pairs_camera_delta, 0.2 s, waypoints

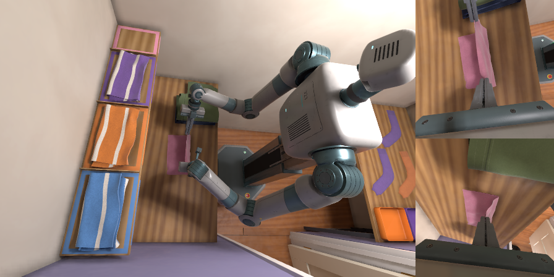R -120 -38 1169, -25 79 56, 95 11 28, 2. L -115 152 1097, -28 8 96, 96 11 27, 2. Base. Camera 1202, 17 -34 -92

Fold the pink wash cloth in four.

R: position x=-21 y=-1 z=+4 rotation rx=+1.1 ry=+1.9 rz=+0.0 grip=-2 | L: position x=-21 y=+4 z=+3 rotation rx=+0.3 ry=+1.0 rz=-0.3 grip=-2 | base forward=+0 left=+0 turn_left=+0.0
